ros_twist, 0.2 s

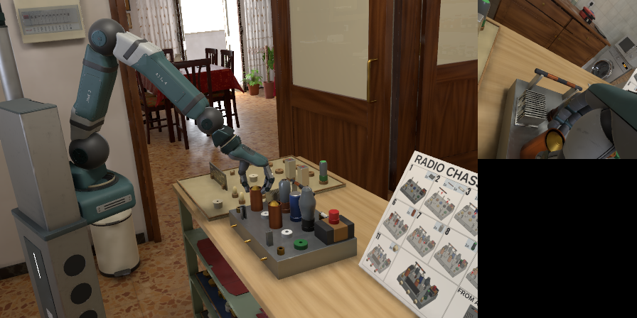R 359 -396 935, 0 1 -100, 57 -82 0, 30, tips 15 22 124, 21 66 125, 4 67 125. Base. Camera -461 -1239 1422, 64 70 -32, 72 -69 -8

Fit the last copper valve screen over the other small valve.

twist: {linear: {x: 0.000, y: 0.000, z: 0.000}, angular: {x: 0.00, y: 0.00, z: 0.00}}
gripper: {position: 0.037}
thumb: {thumb_x: -0.001, thumb_y: -0.020, thumb_z: 0.000}
index: {index_x: 0.001, index_y: 0.024, index_z: 0.000}
middle: {middle_x: 0.000, middle_y: 0.023, middle_z: 0.000}
cmd_vel: {linear: {x: 0.000, y: 0.000}, angular: {z: 0.00}}
